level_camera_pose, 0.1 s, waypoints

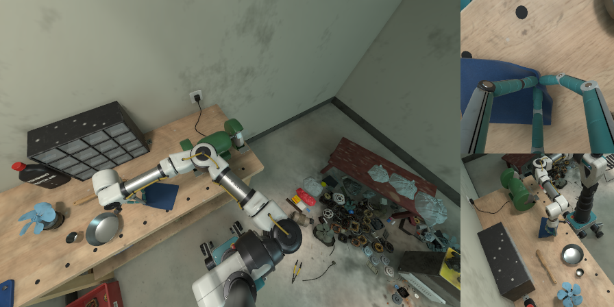R -455 869 201, 0 100 0, -83 0 56, 3, tips 0 -5 200, 8 6 200, -7 5 200. Camera 1788, 0 87 49, 100 0 0
R386717300500600500417500556003t500500500i500500500m500500500

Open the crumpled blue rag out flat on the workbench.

R386717300500600500417500555015t500516493i482489492m517488490
